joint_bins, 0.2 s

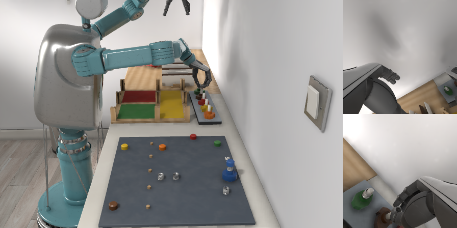R joints 114 23 -103 90 60 -73 83, 643 -92 90, 3 -1 -100, 99 -13 3, 10, tips 15 36 124, 21 61 125, 4 60 125. L joints 127 12 -55 73 66 -115 51, 562 81 413, 0 0 -100, -100 0 0, 96, tips 15 12 123, 21 -106 124, 4 -106 125. Torso joints 184. Base. Camera 103 -1614 652, 23 88 -41, 97 -25 0

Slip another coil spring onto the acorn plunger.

126 128 128 127 127 129 128 0 128 128 128 128 128 128 128 128 128 128 128 128 128 128 128 128 255 128 128 128 128 128 128 128 128 128 128 128 128 128
